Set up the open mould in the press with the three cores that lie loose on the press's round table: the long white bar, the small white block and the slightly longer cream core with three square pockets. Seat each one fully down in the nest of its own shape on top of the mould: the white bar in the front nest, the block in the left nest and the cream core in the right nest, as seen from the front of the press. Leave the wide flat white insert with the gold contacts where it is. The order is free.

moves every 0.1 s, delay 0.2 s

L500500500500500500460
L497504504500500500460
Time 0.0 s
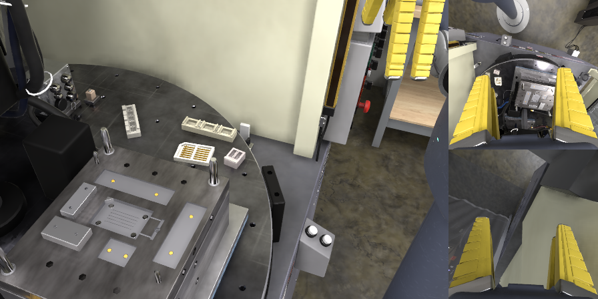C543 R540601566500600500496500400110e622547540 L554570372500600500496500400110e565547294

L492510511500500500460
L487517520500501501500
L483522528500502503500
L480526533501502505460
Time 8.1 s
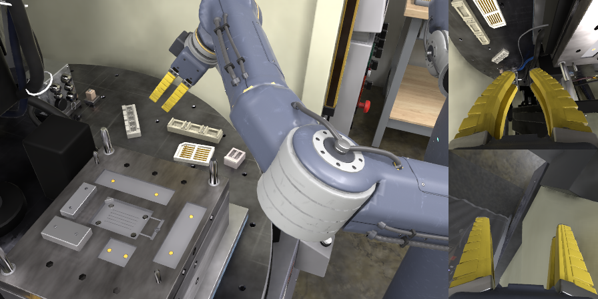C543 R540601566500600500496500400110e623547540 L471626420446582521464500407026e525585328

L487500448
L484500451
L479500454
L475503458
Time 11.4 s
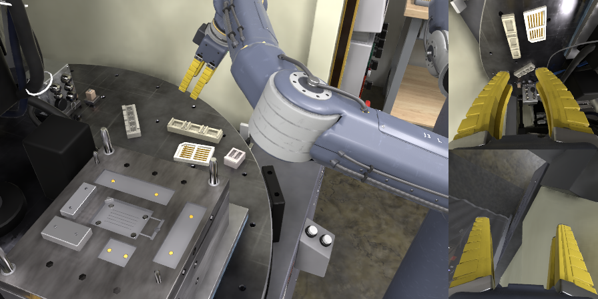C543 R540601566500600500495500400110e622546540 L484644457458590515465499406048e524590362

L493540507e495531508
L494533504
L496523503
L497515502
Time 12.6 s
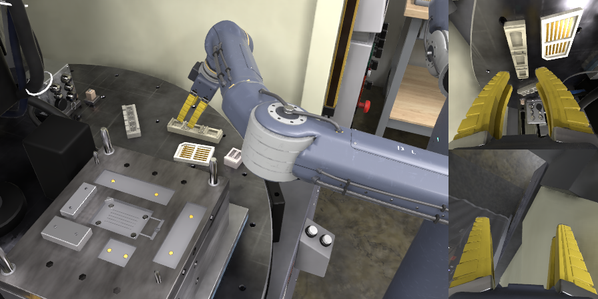C543 R540601566500600500496500400110e622547540 L480671463461591515465500406048e522609370

L495520502
L495516502
L497513501
L499508501
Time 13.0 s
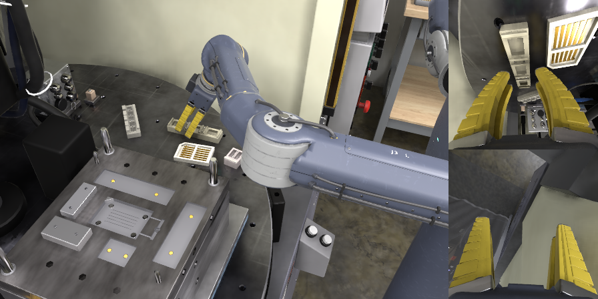C543 R540601566500600500496500400110e622547540 L478680464461591515465500406048e522615372

L499504501
L500501500
hold
L500500500500500500477
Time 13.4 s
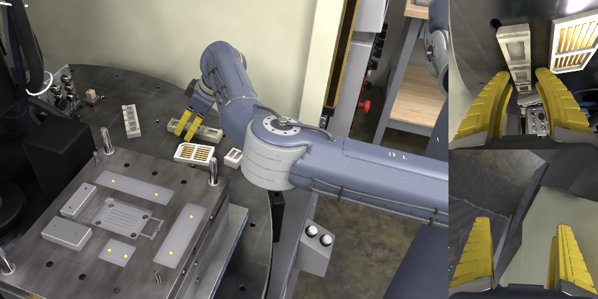C543 R540601566500600500496500400110e622547540 L477683465461591515465500406048e522618373

hold
L500500500
hold
hold
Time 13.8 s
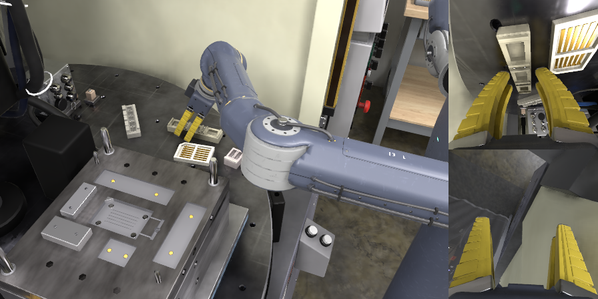C543 R540601566500600500496500400110e622547540 L477683465461591515465500406047e522618373

hold
hold
hold
L500500500
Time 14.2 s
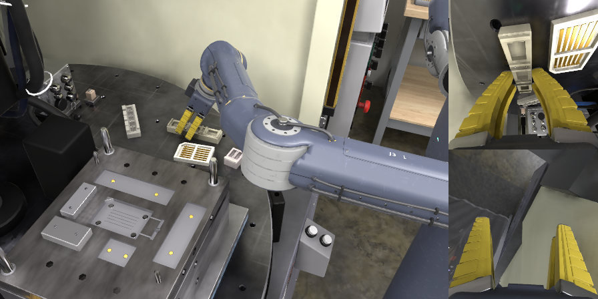C543 R540601566500600500496500400110e622547540 L477682465461591515465500406031e522617373

L500494500500500500493
L500486500e500494499
L499475501e501488500
L497467502
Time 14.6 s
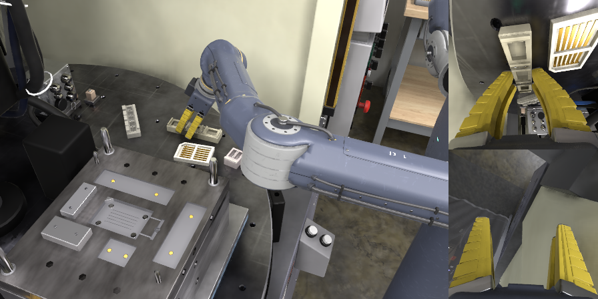C543 R540601566500600500496500400110e622547540 L477681465461591515465500406031e522617373

L494464504
L491465504
L492472503
L495479502
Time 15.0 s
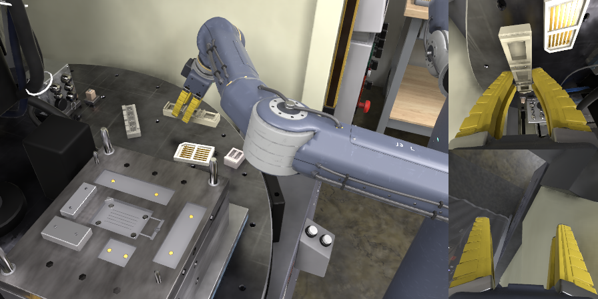C543 R540601566500600500495500400110e622547540 L475667466461591515465500406031e523610374

L498489501
hold
L500500500
hold
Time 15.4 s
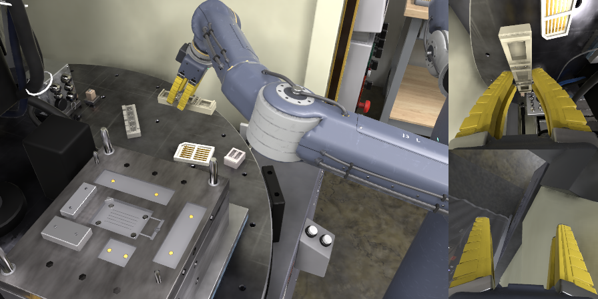C543 R540601566500600500496500400110e622547540 L473660466461591515465500406031e524604376

L500498500
L500488500
L500475500
L499463498
L499456494e505476498
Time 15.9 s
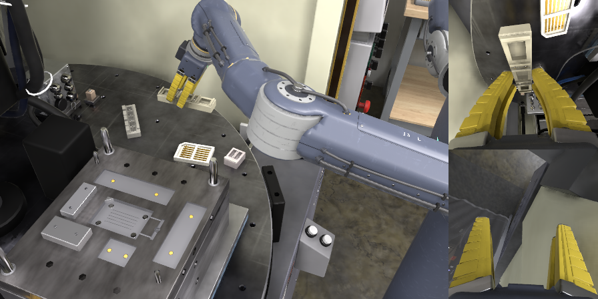C543 R540601566500600500496500400110e622547540 L473656466461591515465500406031e524603376

L498453485
L498456475
L498465463
L498475455
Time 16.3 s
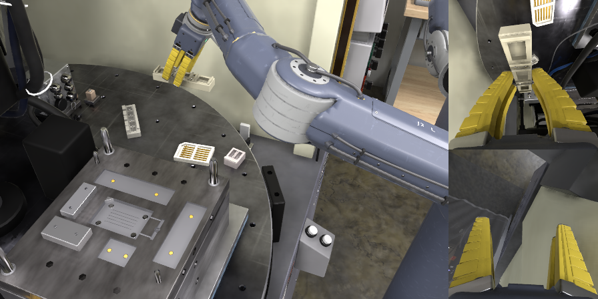C543 R540601566500600500496500400110e622547540 L473638462460591515465500406031e526593374

L497486450500501499500
L497494448e495497448
L497499447e496501449
L496501447e499502451
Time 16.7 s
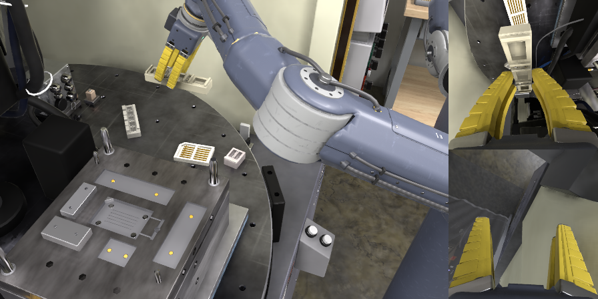C543 R540601566500600500496500400110e622547540 L472628442460590516465500407031e525584356

L495501447
L495501446
L494500445
L492499446
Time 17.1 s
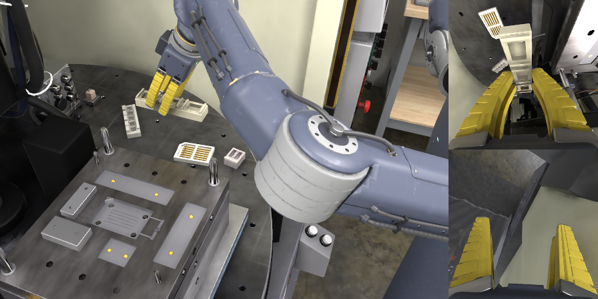C543 R540601566500600500496500400110e623547540 L470628419460591516464501407031e525585333

L489499448
L486500450e508507464
L480501454499500500500
L476503461
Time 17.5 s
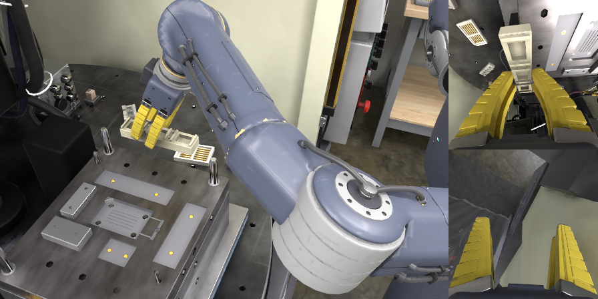C543 R540601566500600500496500400110e623547540 L466628396461591516464501407031e528586313

L480511474
L486520483500500500500
L493522492
L498517497
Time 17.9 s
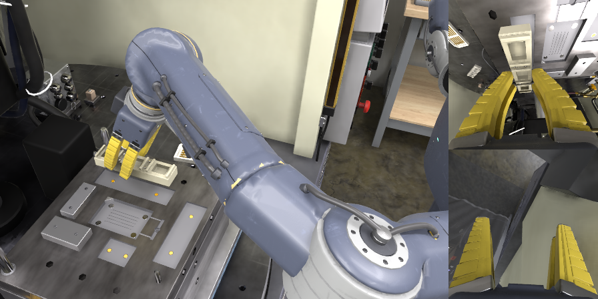C543 R540601566500600500496500400110e623547540 L457632381461591515464500407031e530590303

L500510500
L500505500
hold
hold
